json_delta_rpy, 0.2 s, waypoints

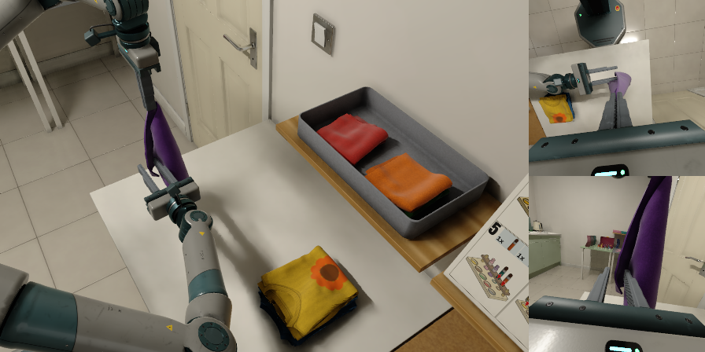R 510 103 231, -3 100 -4, 100 3 0, 33. L 547 103 426, 0 0 -100, 0 100 0, 3. Base. Camera 296 -793 1115, 37 58 -73, 84 -54 0

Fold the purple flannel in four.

{"right": {"position": {"x": 0.2, "y": 1.7, "z": -5.5}, "rotation": {"roll": 0.0, "pitch": -0.1, "yaw": 0.0}}, "left": {"position": {"x": 0.0, "y": -0.2, "z": 0.1}, "rotation": {"roll": 0.0, "pitch": 0.0, "yaw": -0.1}, "grip": 0.00}, "base": {"forward": 0.0, "left": 0.1, "turn_left": 0.0}}
